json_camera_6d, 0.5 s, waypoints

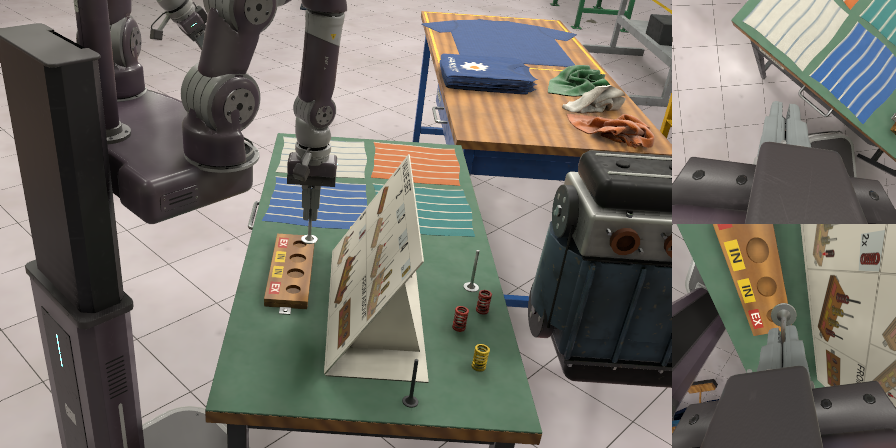R -52 -23 1470, -5 87 50, 100 7 -1, 6. L -319 -436 1842, 43 62 66, 47 48 -74, 6. Base. Camera 1732, 6 -86 -51
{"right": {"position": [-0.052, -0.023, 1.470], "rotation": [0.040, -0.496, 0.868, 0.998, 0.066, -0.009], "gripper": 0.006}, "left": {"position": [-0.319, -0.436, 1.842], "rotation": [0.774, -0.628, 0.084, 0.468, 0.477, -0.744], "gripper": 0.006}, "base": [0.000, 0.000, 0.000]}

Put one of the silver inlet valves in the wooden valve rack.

{"right": {"position": [-0.081, 0.029, 1.529], "rotation": [0.045, -0.503, 0.863, 0.997, 0.072, -0.010], "gripper": 0.003}, "left": {"position": [-0.319, -0.436, 1.843], "rotation": [0.775, -0.627, 0.079, 0.461, 0.475, -0.749], "gripper": 0.003}, "base": [0.000, 0.000, 0.000]}
